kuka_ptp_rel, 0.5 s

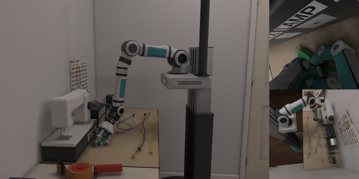R joints -19 73 100 -29 -35 -139, 597 265 4, 48 46 -74, -84 0 -54, 24, tips 0 25 112, 7 -4 131, -17 -19 80, -7 7 131, -29 -9 147. Torso joints 814. Base. Camera 384 1657 561, -1 -99 -15, -100 1 0

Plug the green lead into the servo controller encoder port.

PTP_REL {A1 -0.07, A2 -3.56, A3 2.86, A4 -0.39, A5 0.62, A6 0.56}
GRIP(20.1)
SET_little({little_x 2.9, little_y 0.4, little_z -1.6})
